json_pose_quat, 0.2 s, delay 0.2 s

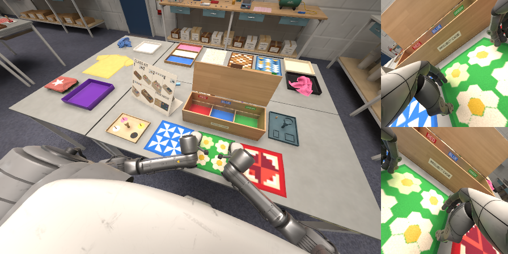R 483 -90 35, 0 0 -100, 100 3 0, 55, tips 13 15 134, 25 87 135, 6 87 135, -11 87 131. L 477 112 35, 0 0 -100, -100 -3 0, 55, tips 13 -15 134, 25 -86 135, 6 -87 135, -11 -87 131. Base. Head 20 54. Camera 122 25 743, 54 20 -82, 34 -94 0
{"right": {"position": [0.483, -0.090, 0.035], "rotation": [0.000, -0.698, -0.716, 0.002], "gripper": 0.055, "thumb": [0.013, 0.015, 0.134], "index": [0.025, 0.087, 0.135], "middle": [0.006, 0.087, 0.135], "ring": [-0.011, 0.087, 0.131]}, "left": {"position": [0.477, 0.112, 0.035], "rotation": [0.000, 0.717, -0.697, -0.001], "gripper": 0.055, "thumb": [0.013, -0.015, 0.134], "index": [0.025, -0.086, 0.135], "middle": [0.006, -0.087, 0.135], "ring": [-0.011, -0.087, 0.131]}, "base": [0.000, 0.000, 0.000], "head": [0.351, 0.951]}

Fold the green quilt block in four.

{"right": {"position": [0.484, -0.090, 0.030], "middle": [0.006, 0.086, 0.135]}, "left": {"position": [0.478, 0.112, 0.029], "index": [0.025, -0.087, 0.135], "middle": [0.006, -0.086, 0.135]}, "base": [0.000, 0.000, 0.001]}
